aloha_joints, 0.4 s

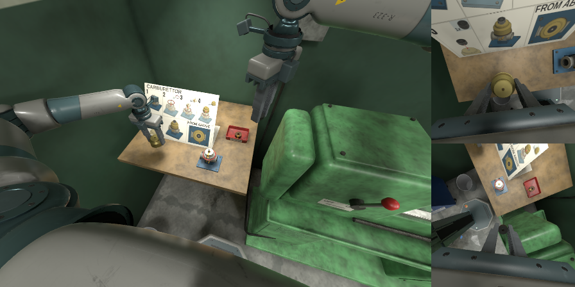R joints 106 16 -83 108 -72 96 -147, 485 10 1262, 0 0 -100, 87 -48 0, 25. L joints 56 72 -71 111 -104 81 -140, 495 459 959, 1 0 -100, 2 -100 0, 63. Torso joints 842. Base. Head 18 52. Camera 127 26 1560, 58 19 -79, 31 -95 0
[0.986, 1.262, -1.237, 1.943, -1.821, 1.415, -2.448, 0.49, 1.857, 0.282, -1.451, 1.892, -1.252, 1.669, -2.565, 0.19, 0.842, 0.000, 0.000, 0.000, 0.315, 0.908]

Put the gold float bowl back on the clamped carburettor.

[1.085, 1.126, -1.194, 2.051, -1.784, 1.602, -2.236, 0.44, 1.857, 0.282, -1.451, 1.891, -1.253, 1.669, -2.566, 0.12, 0.842, 0.000, 0.000, 0.000, 0.314, 0.908]
